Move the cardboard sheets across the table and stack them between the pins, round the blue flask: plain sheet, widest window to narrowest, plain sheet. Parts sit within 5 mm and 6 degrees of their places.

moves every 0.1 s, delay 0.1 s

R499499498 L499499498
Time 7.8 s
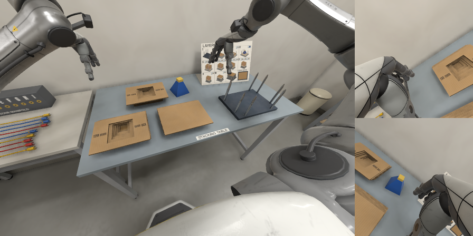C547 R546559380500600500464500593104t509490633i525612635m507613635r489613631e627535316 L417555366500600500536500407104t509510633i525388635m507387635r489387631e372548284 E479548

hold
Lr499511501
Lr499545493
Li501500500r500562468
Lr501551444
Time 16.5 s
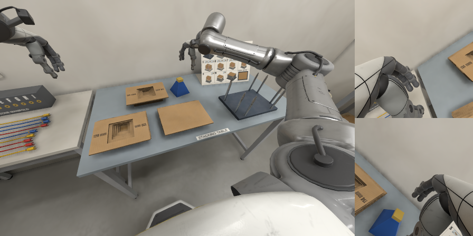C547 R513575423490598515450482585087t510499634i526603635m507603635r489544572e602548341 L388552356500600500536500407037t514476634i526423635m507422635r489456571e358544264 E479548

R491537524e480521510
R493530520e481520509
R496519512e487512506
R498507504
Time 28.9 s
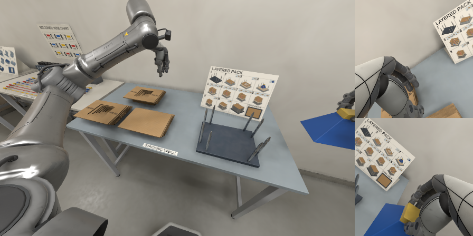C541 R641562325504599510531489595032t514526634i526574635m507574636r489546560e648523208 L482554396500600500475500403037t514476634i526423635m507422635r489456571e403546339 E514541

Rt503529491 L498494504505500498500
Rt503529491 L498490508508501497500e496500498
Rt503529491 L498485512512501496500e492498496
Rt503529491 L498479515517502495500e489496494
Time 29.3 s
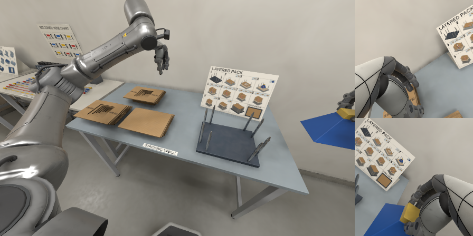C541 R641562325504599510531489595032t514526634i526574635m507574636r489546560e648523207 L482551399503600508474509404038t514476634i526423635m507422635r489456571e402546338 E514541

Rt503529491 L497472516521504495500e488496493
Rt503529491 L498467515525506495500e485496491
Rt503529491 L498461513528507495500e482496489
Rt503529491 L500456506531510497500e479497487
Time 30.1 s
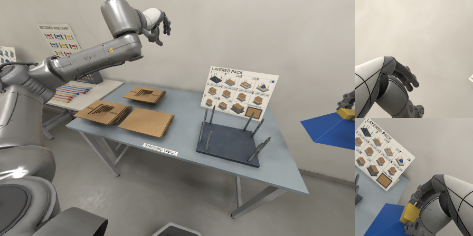C541 R641562325504599510531490595032t514526634i526574635m507574636r489546560e649523208 L485518407521563574454574450038t514476634i526422635m507422635r489456571e388541329 E514541

Rt502529491 L519478448535527516500e476495478
Rt502529491 L521494438535528521500e478493477
Rt502529491 L521511430533529526500e478493476
Rt502529491 L518531425531530531500e480491475
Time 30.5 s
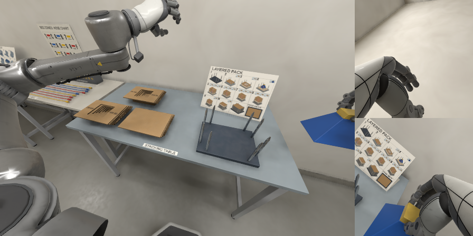C541 R641562325504599510531489595032t514526634i526574635m507574636r489546560e649523208 L495510385540529587427568512038t514476634i526422635m507422635r489456571e377537319 E514541

Rt502529491 L511549426528530535500
Rt502529491 L501565431526528540500e482490475
Rt502529491 L489575439524527543500e485490477
Rt502529491 L475582451522523545500e489491479
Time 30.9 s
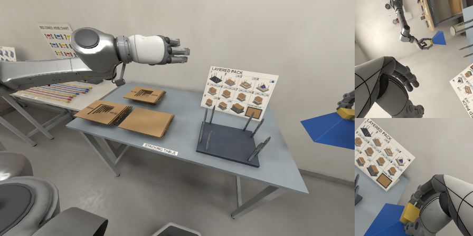C541 R641561325504599510531489595032t514526634i526574635m507574636r489546560e649524208 L499532355561521576421509561038t514476634i526422635m507422635r489456571e368533308 E514541

Rt502529491 L463582464519520546500e491491482
Rt502529491 L453577476516516546500e494492486
Rt502529491 L446569488514512544500
Rt502529491 L442558498513509541500
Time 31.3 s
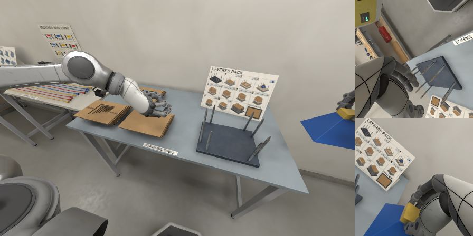C541 R641561325504599510531489595032t514526634i526574635m507574636r489546560e649524208 L483566341561540568454447571038t514476634i526422635m507422635r489456571e363529299 E514541

Rt502529491 L441546504511505538500
Rt502529491 L443535508509502535500
Rt502529491 L448525509508500530500
Rt502529491 L455517509507499526500
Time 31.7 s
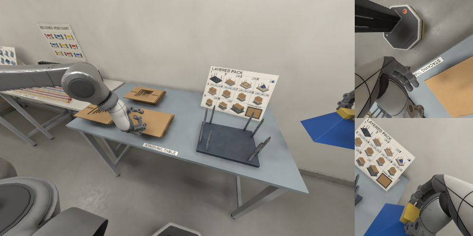C541 R641561325504599510531489595032t514526634i526574635m507574636r489546560e649524208 L459585343542554573494422562038t514476634i526422635m507422635r489456571e361527293 E514541

Rt502529491 L462510508506498521500
Rt502529491 L471506506504498516500
Rt502529491 L481503504503498510500
Rt502529491 L490501502501499505500
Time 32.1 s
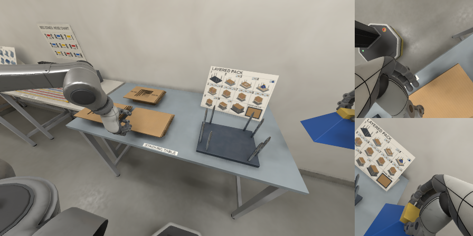C541 R641561325504599510531489595032t514526634i526574635m507574636r489546560e649524208 L444589347526557578515418555038t514476634i526422635m507422635r489456571e361526292 E514541

Rt502529491 L496500500500499502500
Rt502529491
Rt502529491
Rt502529491
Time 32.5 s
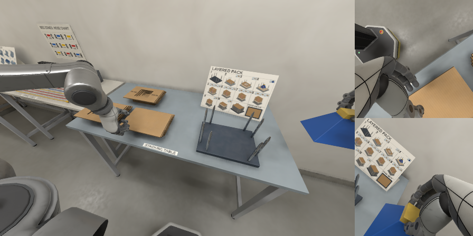C541 R641561325504599510531489595032t514526634i526574635m507574636r489546560e649524208 L442590348524558578517418555038t514476634i526422635m507422635r489456571e361526292 E514541

Rt502529491
Rt502529491 L500499498
Rt502529491
Rt502529491m500487495 L500499499
Rt502529491
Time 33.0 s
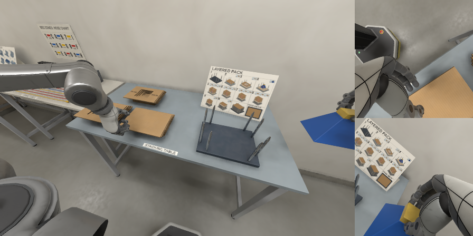C541 R641561325504599510531489595032t514526634i526574635m507574636r489546560e649524208 L443590347524558578517418555038t514476634i526422635m507422635r489456571e361526292 E514541

Rt502529491
Rt502529491
Rt502529491 L499501499
Rt502529491 L500510500
Rt502529491 L501520502
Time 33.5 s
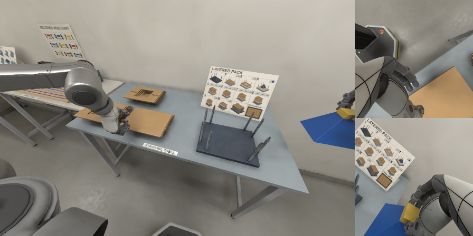C541 R641561325504599510531489595032t514526634i526574635m508574636r489546560e649524208 L443590348524558578517418555038t514476634i526422635m507422635r489456571e361526293 E514541

Rt502529491 L501530505
Rt503529491 L501536506
Rt503529491 L501535504
Rt503529491 L501528503
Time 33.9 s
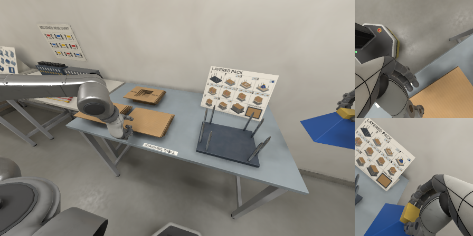C541 R641561325504599510531489595032t514526634i526574635m508574636r489546560e649524208 L443602350524558578517418555038t514476634i526422635m507422635r489456571e362531298 E514541

Rt503529491 L500516501
Rt503529491 L499505499
Rt503529491
Rt503529491
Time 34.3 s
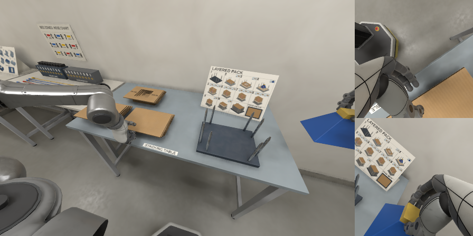C541 R641561325504599510531489595032t514526634i526574635m508574636r489546560e649524208 L444610351524558578517418555038t514476634i526422635m507422635r489456571e363535301 E514541

Rt503529491 L500500500i500501500m500501500
Rt503529491 L501509505t501496500i500504500m500505500
Rt503529491 L502520510i500505500
Rt503529491 L503524511501501500500i500505500m500505500
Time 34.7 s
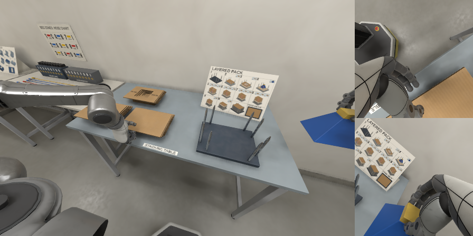C541 R641561325504599510531489595032t514526634i526574635m508574636r489546560e649524208 L444611352524558578517418555035t514475634i526424635m507424635r489456571e364536302 E514541

Rt503529491 L503521510t500497500i500505500m500505500
Rt503529491 L502514508t500497500i500505500m500505500
Rt503529491 L502509507t500497500i500505500m500505500
Rt503529491 L501504503t500497500i500505500m500505500
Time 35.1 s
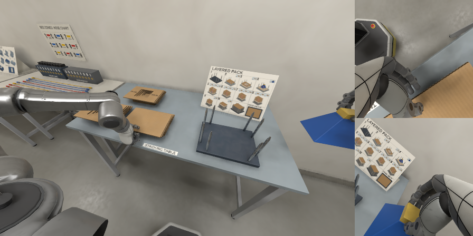C541 R641561325504599510531489595032t514526634i526574635m508574636r489546560e649524208 L446620357525557578517418554024t515471634i526431635m507431635r489456571e366542307 E514541

Rt503529491 Lt501497500i500505500m500505500
Rt503529491 Lt501496500i500505500m500505500
Rt503529491 Li500505500m500505500
Rt503529491 Lt501496500i500505500m500505500
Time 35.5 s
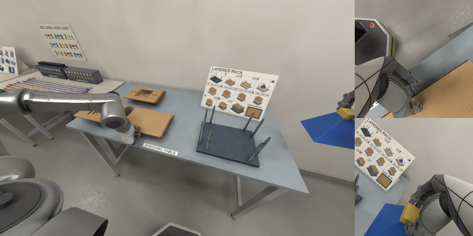C541 R641561325504599510531489595032t514526634i526574635m508574636r489546560e649524208 L446621358525557578517418554014t516467634i526437635m507437635r489456571e366543308 E514541

Rt503529491 Lt501496500i500505500m500505500
Rt503529491 Lt499500500i499503500m500501500
Rt503529491 Lt501492498i498504498m499504498r500500499
Rt504529491 Lt502483494i498507496m499507495r500500497
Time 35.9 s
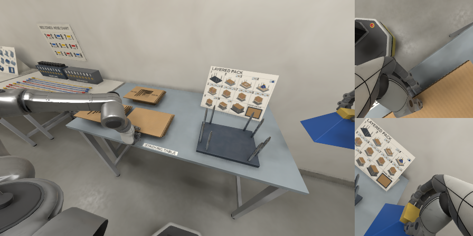C541 R641561325504599510531489595032t514526634i526574635m508574636r489546560e649524208 L446621358525557578517418554008t516466634i526441636m507441636r489456571e366543308 E514541

Rt504529491 Lt502477491i498509495m499510494r500500497
Rt504529491 Lt502479492i498510496r500500497
Rt504529491 Lt501480493i498511496m499511495r500500497
Rt504529491 Lt501481493r500500497
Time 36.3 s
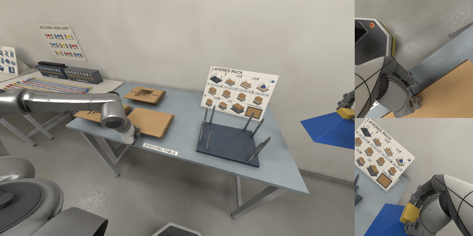C541 R641561325504599510531489595032t514526634i526574635m508574636r489546560e649524208 L446621358525557579517418554004t517462633i525442635m507441635r489456568e366543308 E514541

Rt504529491 L498496495504500499500t501480493r500500497
Rt504529491m498486495 L497491491508500498500t501480493r500499497
Rt504529491 L497478493511500497500t501480493r500499497
Rt504529491 L499464500513500496500t501479492i497509496m499509495r500499497e493481484
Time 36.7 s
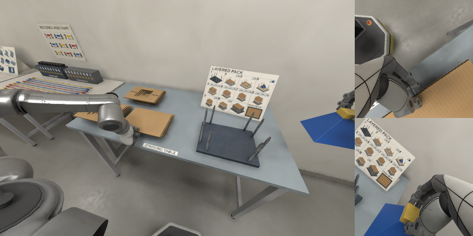C541 R641561325504599510531490595032t514526634i526574635m507574636r489546560e649524208 L446620356525552582516414549004t516463634i526443635m507443635r489456564e365541305 E514541

Rt504529491 L501456504514500495500t501478492i497510497m499509496e494478483
Rt504529491m500487495 L503454505514500495500t501478492i498509497r500499498e495480484
Rt504529491 L509454505513500496500t501477492r500498499
Rt504529491 L517455505511500497500t501477491m500506497
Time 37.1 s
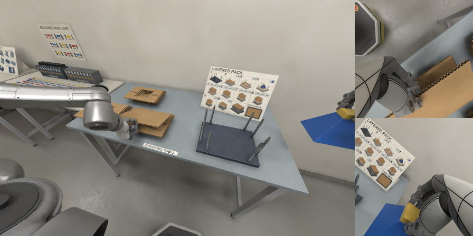C541 R641561325504599510531489595032t514526634i526574635m507574636r489546560e649524208 L446602358528533590510406532002t516463634i525445635m506445634r489455561e362533298 E514541

Rt504529491 L532468503509500497500t501477491i498507497
Rt504529491 L546483499508500498500t501477491
Rt504529491 L555491496508500498500t501477491m499507497e545522565
Rt504529491 L556493495507500498500t501477491e555521564
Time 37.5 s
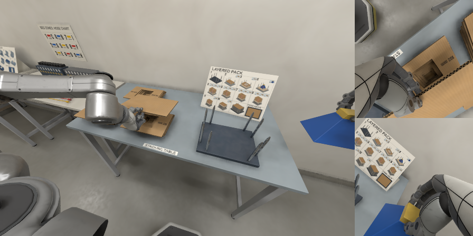C541 R641561325504599510531489595032t514526634i526574635m507574636r489546560e649524209 L459588360529520594506402519002t516463634i526445635m507445634r489453560e369535309 E514541

Rt504529491 L555494493507500498500t501477491e559518558
Rt504529491 L555494491506500498500t501477491
Rt504529491 L555495489505500498500t501477491
Rt504529491 L554496488504500498500t501477491
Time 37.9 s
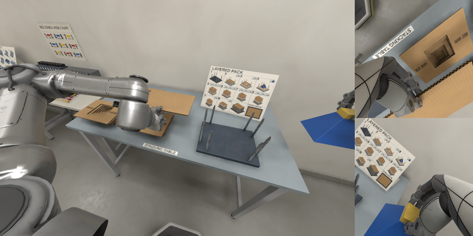C541 R641561325504599510531490595032t514526634i526574635m507574636r489546560e649524208 L483585357530510595504401510002t516463634i526445635m507445634r489453560e393542333 E514541

Rt504529491 L553499485503500499500t500477491
Rt504529491 L552500483502500499500t500477491m499506497e576500522
Rt504529491 L552501481t500478491m499507496e577482514
Rt504529491 L552501480501500499500t500478491e577471506
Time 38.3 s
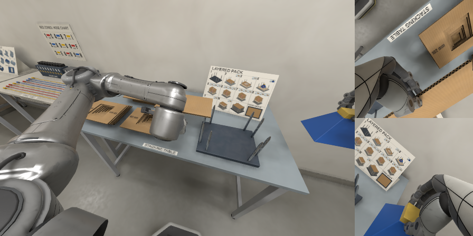C541 R641561325504599510531490595032t514526634i526574635m507574636r489546560e648523208 L506584351530506595502400505002t516462634i526444635m507444635r489453560e425546346 E514541

Rt504529491 L551501480t500478492e574466498
Rt504529491 L550501480t500478492i497509496e569471492
Rt504529491 L550501481500501500500t500478492e564480488
Rt504529491 L551501481t499478492m500508497e561485484
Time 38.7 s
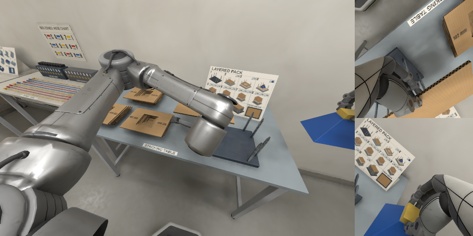C541 R640562325504599510531490595032t514526634i526574635m507574636r489546560e648524208 L529585344529504596502400504002t517462634i525444635m506444634r489453560e457534347 E514541

Rt504529491 L551501481t499478492e556495483
Rt504528491 L550501480t499479492e550503483
Rt504528491 L545500482500501499500t499478491
Rt504529491 L537500486t499478491e535499483
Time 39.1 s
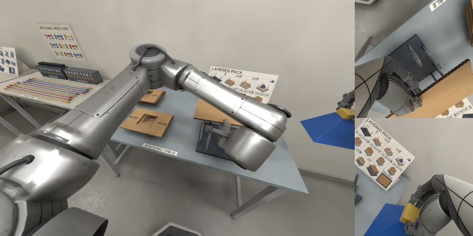C541 R640562325504599510531490595032t514526634i526574635m507574636r489546560e648524208 L551586336529504596502400504002t517462634i525444635m508444635r489453560e481531339 E514541

Rt504529491 L520500492t499478491e521496488
Rt504529491 L506499496t499479491
Rt504528491 L498499499500501500500t499479491
Rt504528491 Lt498479491
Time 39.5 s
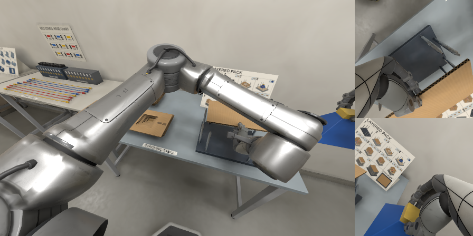C541 R640562325504599510531489595032t514526634i526574635m507574636r489546560e648524208 L561587332529504596501400503002t517462634i525444635m508444635r489453560e491530335 E514541

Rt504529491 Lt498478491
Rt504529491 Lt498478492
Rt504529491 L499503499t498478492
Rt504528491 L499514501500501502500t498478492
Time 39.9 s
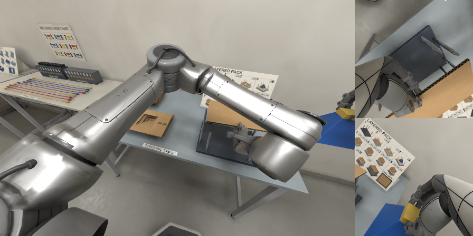C541 R640562325504599510531489595032t514526634i526574635m507574636r489546560e648524208 L561587332530504595502400504002t517462633i525444635m508444635r489453560e491530334 E514541

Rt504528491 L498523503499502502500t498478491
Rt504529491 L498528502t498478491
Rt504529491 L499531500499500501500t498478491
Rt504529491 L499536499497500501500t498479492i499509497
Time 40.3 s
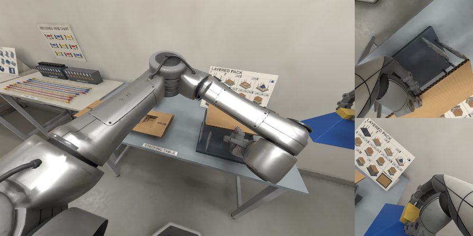C541 R640562325504599510531489595032t514526634i526574635m507574636r489546560e648524208 L562596333531505595504400504002t517462634i525444635m508444635r489453560e491535335 E514541

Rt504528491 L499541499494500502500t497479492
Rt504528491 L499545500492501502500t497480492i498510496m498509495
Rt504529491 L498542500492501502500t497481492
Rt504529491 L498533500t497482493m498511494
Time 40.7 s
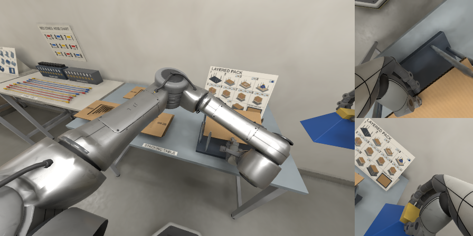C541 R640562325504599510531489595032t514526634i526574635m507574636r489546560e648524208 L562614333531513594506401511002t517460633i527442636m507442636r489453560e492547336 E514541

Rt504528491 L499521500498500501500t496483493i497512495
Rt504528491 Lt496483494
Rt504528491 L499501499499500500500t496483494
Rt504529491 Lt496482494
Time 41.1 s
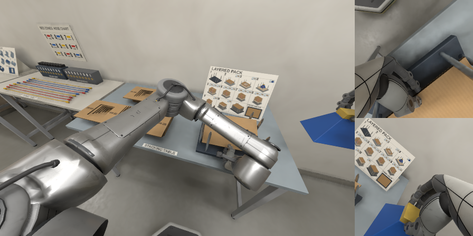C541 R640562325504599510531489595032t514526634i526574635m507574636r489546560e648524208 L562624333531517594508401515002t517460633i527441636m506442636r489453560e492554336 E514541

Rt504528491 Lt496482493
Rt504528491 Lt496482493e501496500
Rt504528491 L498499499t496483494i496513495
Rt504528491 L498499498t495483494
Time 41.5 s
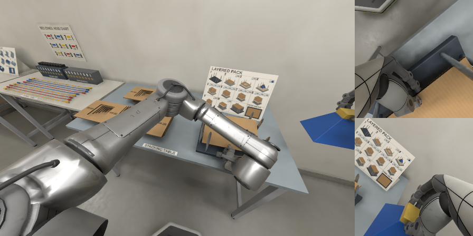C541 R640562325504599510531489595032t514526634i526574635m507574636r489546560e648524208 L562624333531517593508402516002t517460633i527441636m506442636r489453560e492554336 E514541

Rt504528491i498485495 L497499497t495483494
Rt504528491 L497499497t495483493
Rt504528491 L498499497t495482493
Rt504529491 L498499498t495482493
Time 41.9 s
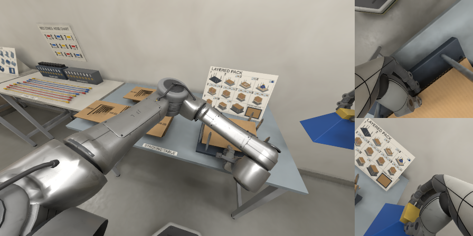C541 R640562325504599510531489595032t514525634i526574635m507574636r489546560e648524208 L561624332531517594508402516002t517460633i526442636m506443636r489453560e493554336 E514541

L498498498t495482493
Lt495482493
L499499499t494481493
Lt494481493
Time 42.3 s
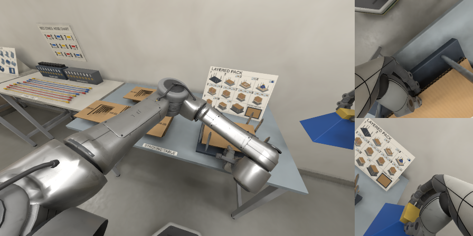C541 R640562325504599510531489595032t514525634i526574635m507574636r489546560e648524208 L561624331531518594508402516002t517461633i525443636m505443635r489453560e493554336 E514541

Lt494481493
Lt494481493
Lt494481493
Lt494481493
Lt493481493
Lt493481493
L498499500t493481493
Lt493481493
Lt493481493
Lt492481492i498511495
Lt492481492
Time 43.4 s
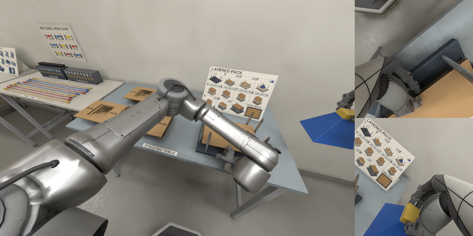C541 R640562325504599510531489595032t514525634i526574635m507574636r489546560e648524208 L561624331531518593508402516002t517461633i525443636m505443635r489453560e493554336 E514541

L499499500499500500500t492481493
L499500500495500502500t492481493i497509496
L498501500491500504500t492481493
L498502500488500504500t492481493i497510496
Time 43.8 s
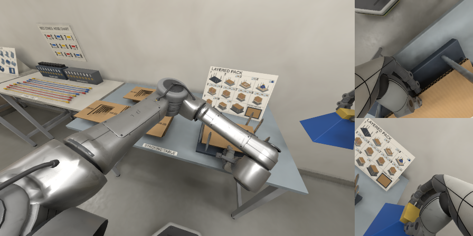C541 R640562325504599510531489595032t514525634i526574635m507574636r489546560e648524208 L561625331531521593509402519002t517461633i526443635m505444635r489453560e492554336 E514541

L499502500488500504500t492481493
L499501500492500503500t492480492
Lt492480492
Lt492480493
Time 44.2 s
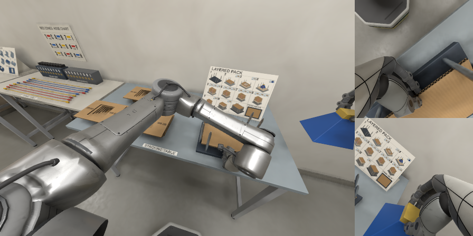C541 R640562325504599510531489595032t514525634i526574635m507574636r489546560e648524208 L561626331529536589515407533002t517462633i525443635m505444635r489453560e488555338 E514541

Lt492481493
Lt495485495i498508497m500507496
L499498499497499500500t497494498i499503499m500503499
L499497500494499501500t500500499i500499500m500499500
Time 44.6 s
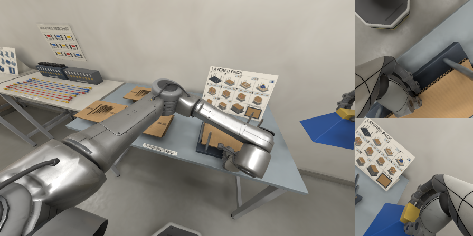C541 R640562325504599510531489595032t514525634i526574635m507574636r489546560e648524208 L561626331529537588515407534002t517462633i525443635m506444635r489453560e488555338 E514541

L499497500492499501500t500501500
L499497500492499501500i500499500
L499497500492499501500t500501500m500500499
L499497500492499501500t500502500i500498500m500498500
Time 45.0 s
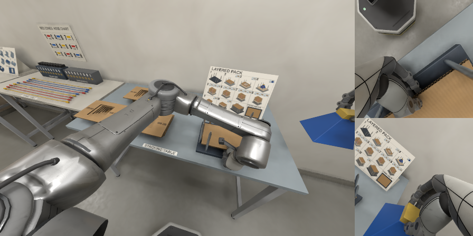C541 R640562325504599510531489595032t514525634i526574635m507574636r489546560e648524208 L561626331527547584516412545006t516464633i525441636m506442636r489453560e486556339 E514541

L499498499492499501500t499507500i500493500m500492500r500501503
L498499497493499501500t498510500i500487500m500485499r500501505
L497502493495499501500t498511501i500486500m501486500r500501506
L495506487t498509501i500489500m501489500r500501505
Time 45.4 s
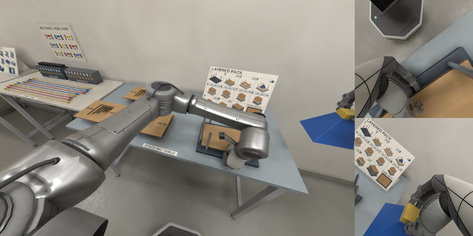C541 R640562325504599510531489595032t514525634i526574635m507574636r489546560e648524208 L560626330524557579517418554025t515472633i525431636m506431634r489454564e483558340 E514541

L491504480m501492501r500502505
L486499474t500501500i501494500m501491501r500502504
L473490481t500499500i501495501m501496501
L458482492t500498500i500499500m500501500
